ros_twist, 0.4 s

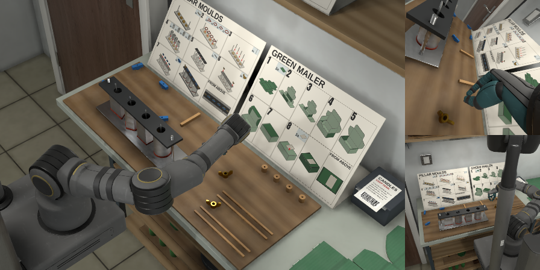R 532 -87 81, 1 -2 -100, 56 83 -1, 0, tips 13 32 104, 14 46 105, 6 37 59. Base. Camera -308 -939 1349, 47 53 -71, 75 -66 1

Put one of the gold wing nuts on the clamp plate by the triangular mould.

twist: {linear: {x: 0.002, y: -0.003, z: -0.001}, angular: {x: 0.00, y: 0.00, z: 0.00}}
gripper: {position: 0.000}
thumb: {thumb_x: 0.000, thumb_y: 0.011, thumb_z: -0.001}
index: {index_x: 0.001, index_y: -0.010, index_z: -0.002}
middle: {middle_x: 0.000, middle_y: 0.000, middle_z: 0.000}
cmd_vel: {linear: {x: 0.000, y: 0.000}, angular: {z: 0.000}}
